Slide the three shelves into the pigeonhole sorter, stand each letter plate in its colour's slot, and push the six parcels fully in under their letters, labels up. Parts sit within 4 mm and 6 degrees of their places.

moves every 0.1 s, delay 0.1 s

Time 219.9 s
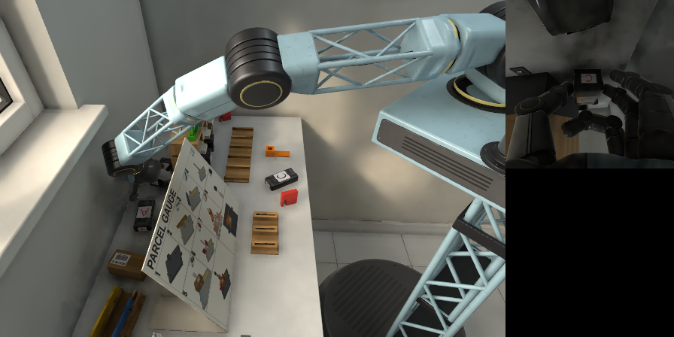C542 R423698464504579561402490519049t500460676i530543678m500532680r470475619e509572401

hold
hold
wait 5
R500498500
R499495499
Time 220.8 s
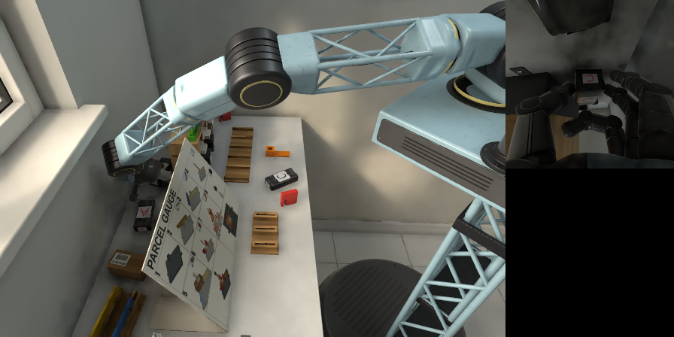C542 R423698464504579561402490519049t500462676i530543678m500534681r470475619e509572401

R499492498501500500500
R500490497502500500500
R501489497502499500500
R501489498502499500500
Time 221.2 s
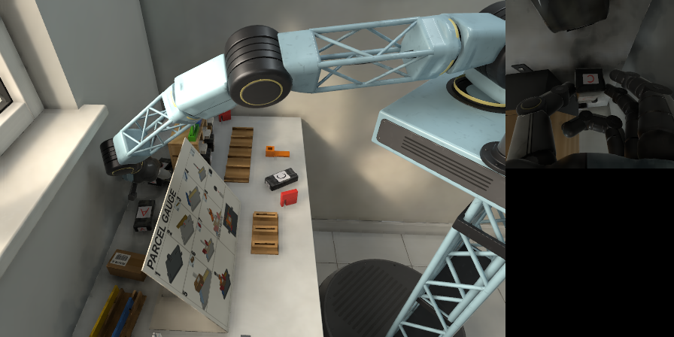C542 R422696463504578562402489519049t500462676i530543678m500535681r470475619e509571399

R501491498
R501494498501500500500
R500496499501500500500
R500498500
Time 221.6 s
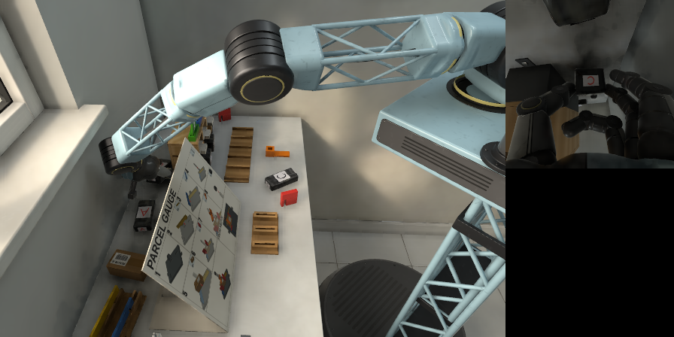C542 R423693462503577563402489518049t500463676i530543678m500535681r470475619e509568397

hold
hold
Rt500505500i500488500
Rt500507500
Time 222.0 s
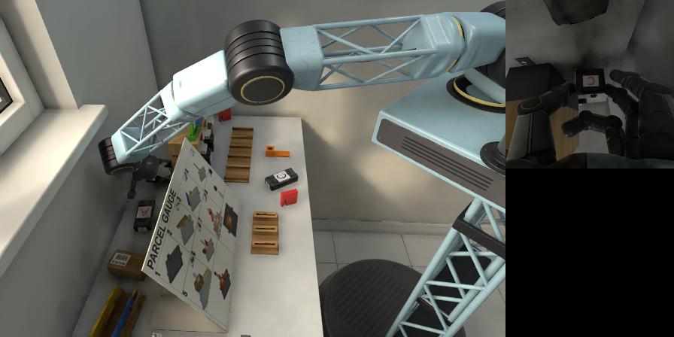C542 R422692462503577564402489518049t500463676i530543678m500535681r470475619e509568397

Rt500510500i500488500
Rt500514499i500493500
Rt500517497i500489499
Rt500520495i500487499
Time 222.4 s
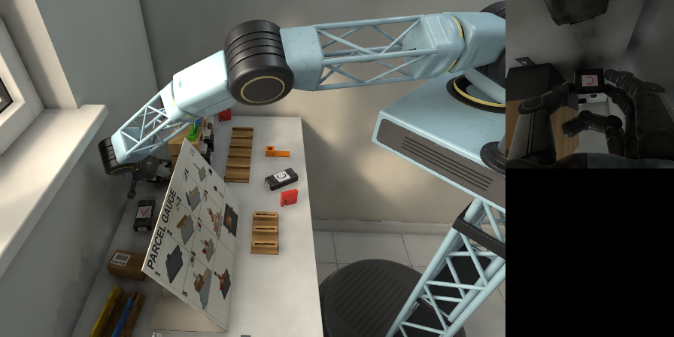C542 R422692462503577564402489518049t500462677i530533679m500534681r470475619e509568397

hold
hold
Rt500504497i500492497
Rt500506496i500491497
